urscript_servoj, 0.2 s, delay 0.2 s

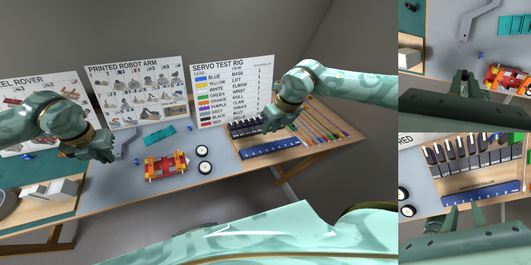R joints 99 76 -100 122 -125 101 13, 382 -355 141, 0 -1 -100, 2 -100 1, 31. L joints 85 55 -85 120 -133 109 32, 407 230 131, 0 1 -100, 3 -100 -1, 15. Torso joints 354. Base. Camera 134 -18 534, 60 -15 -78, -24 -97 0
servoj([1.7205, 1.3313, -1.7369, 2.1246, -2.1778, 1.7593, 0.2285]) # right
rq_move(184) # right
servoj([1.4845, 0.9520, -1.4916, 2.0982, -2.3229, 1.8990, 0.5617]) # left
rq_move(221) # left
set_torso([0.354])
set_base([0.000, 0.000, 0.0000])

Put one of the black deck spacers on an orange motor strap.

servoj([1.4774, 0.6572, -1.4851, 2.1077, -2.3759, 1.9748, 0.8119]) # left
rq_move(237) # left
set_base([0.000, 0.000, -0.0001])
